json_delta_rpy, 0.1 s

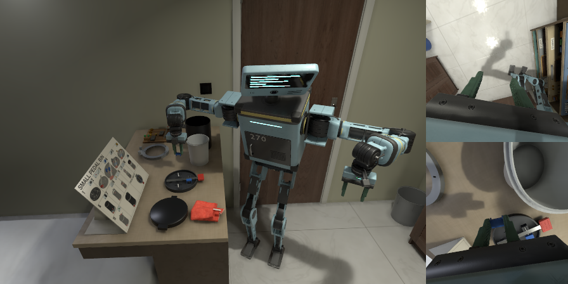R 328 -457 1003, 0 0 -100, -32 95 -1, 28. L 341 450 1042, 0 -1 -100, -1 -100 1, 60. Base. Camera 1295 359 1773, -75 -44 -50, -49 87 -5

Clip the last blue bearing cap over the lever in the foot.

{"right": {"position": {"x": 15.3, "y": 24.1, "z": -4.9}, "rotation": {"roll": -0.4, "pitch": 0.2, "yaw": 3.8}, "grip": 0.00}}
